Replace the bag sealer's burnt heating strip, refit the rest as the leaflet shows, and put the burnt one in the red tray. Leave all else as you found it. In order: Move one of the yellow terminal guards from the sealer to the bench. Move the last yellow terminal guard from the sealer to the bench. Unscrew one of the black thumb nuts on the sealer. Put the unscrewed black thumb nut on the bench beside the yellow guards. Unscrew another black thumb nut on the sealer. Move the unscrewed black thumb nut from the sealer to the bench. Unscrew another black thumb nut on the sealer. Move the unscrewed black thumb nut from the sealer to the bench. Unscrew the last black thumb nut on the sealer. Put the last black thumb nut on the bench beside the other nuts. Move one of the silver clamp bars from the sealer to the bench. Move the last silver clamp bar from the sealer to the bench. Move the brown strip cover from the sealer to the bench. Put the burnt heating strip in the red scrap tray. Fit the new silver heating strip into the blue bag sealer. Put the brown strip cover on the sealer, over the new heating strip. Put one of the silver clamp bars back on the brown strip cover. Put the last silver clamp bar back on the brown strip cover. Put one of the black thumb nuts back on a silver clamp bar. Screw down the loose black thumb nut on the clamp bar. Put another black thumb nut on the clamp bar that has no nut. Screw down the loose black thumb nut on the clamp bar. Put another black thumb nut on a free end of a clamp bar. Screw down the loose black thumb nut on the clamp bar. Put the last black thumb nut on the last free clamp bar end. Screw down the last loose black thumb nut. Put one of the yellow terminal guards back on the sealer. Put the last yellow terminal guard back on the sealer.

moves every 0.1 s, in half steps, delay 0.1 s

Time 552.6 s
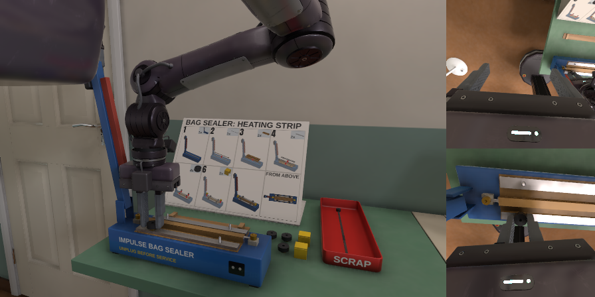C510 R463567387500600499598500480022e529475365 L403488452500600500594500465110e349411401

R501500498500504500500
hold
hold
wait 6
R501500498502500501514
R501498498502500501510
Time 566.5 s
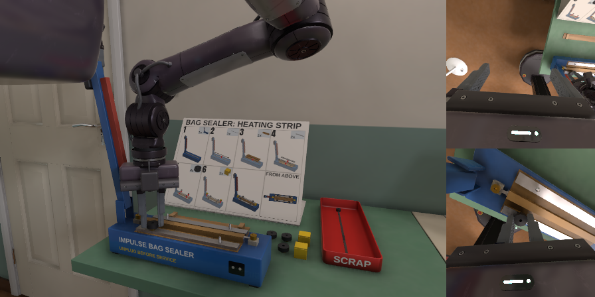C510 R463567387500600499598500520023e529472367 L403488452500600500594500465110e349411401

R501498498500498500500
hold
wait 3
R502498496500500500515
R502498496500500500511
hold
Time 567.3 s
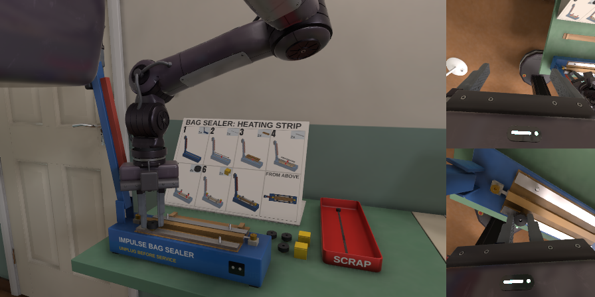C510 R463567387500600498598500520022e529472367 L403488452500600500594500465110e349412401

hold
hold
R501500498
hold
hold
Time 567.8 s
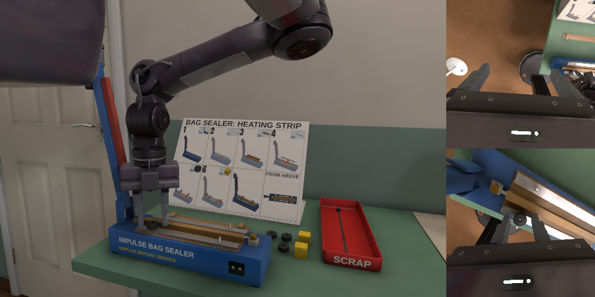C510 R464567387500600499598500519038e529472367 L404488452500600500594500465110e349412401

hold
hold
R499494497502500501500
R499490497
R501484498503500499500
R505480498503498499500e503474504
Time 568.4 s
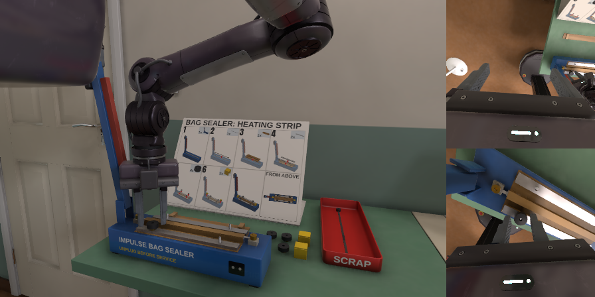C510 R463566387500600499598500519033e529472367 L403488452500600500594500465110e349412401

R523476498502488501500e516456499
R544476502502478501500e531458486
R559482502500472500500e542470474
R570488503500468500500e546474465
R576494504500466500500e546476460
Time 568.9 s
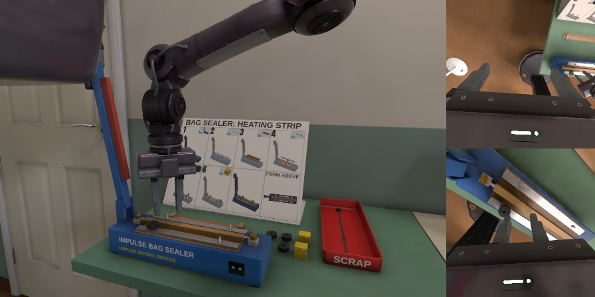C510 R474560388500600501593500537033e535463364 L403488452500600500594500465110e349411401

R579498503500466500500e544478457
R581500504500466500500
R579502503500466500500
R581502504500466500500
R581502504500466500500
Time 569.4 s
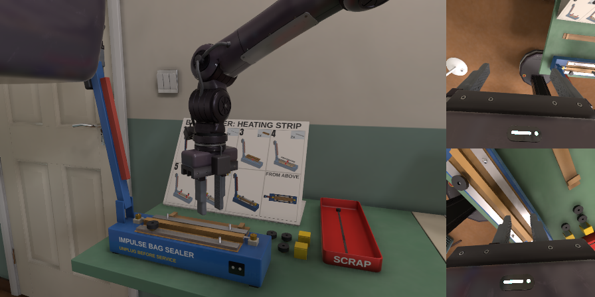C510 R496560390500600500576500565033e548457352 L404488452500600500594500465110e349411401

R578508505500468500500
R576514504501468498500
R572516504501468498500
R570518503500468500500
R572518504500468500500
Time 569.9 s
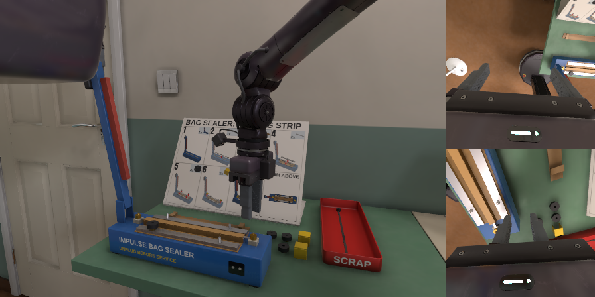C510 R517564392500600500552500585033e554455342 L404488452500600500594500465110e349411401

R568520502500472500500
R555528502503482499500
R538538501501492498500
R524540501
R517536502
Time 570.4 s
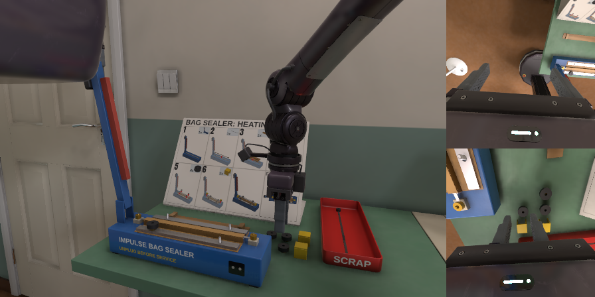C510 R532572393500600500536500593033e556457338 L404488452500600500594500465110e349411401

R507532499
R501526498
R499516497
R498510499
hold
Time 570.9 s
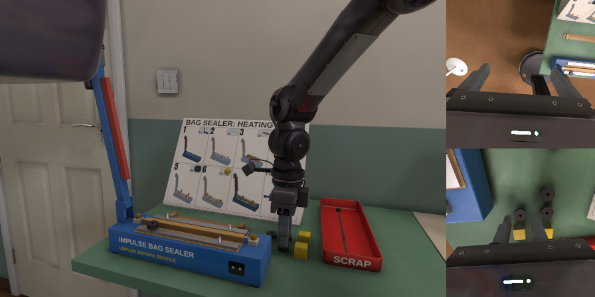C510 R534580393500600500536500593033e554461340 L404488452500600500594500465110e349411401

hold
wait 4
R499500497
R499504497
R499506497
R499508497
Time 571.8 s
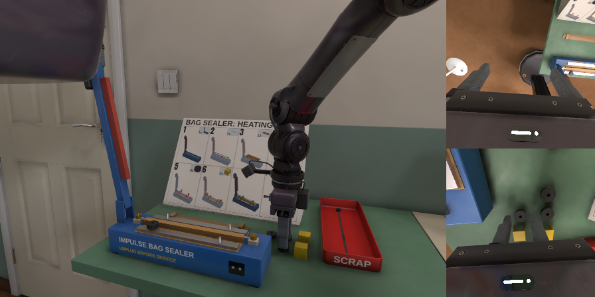C510 R534580393500600500536500593033e554462341 L404488452500600500594500465110e349411401

R499508497
R498508499
R498508499
R498506499
R499504497
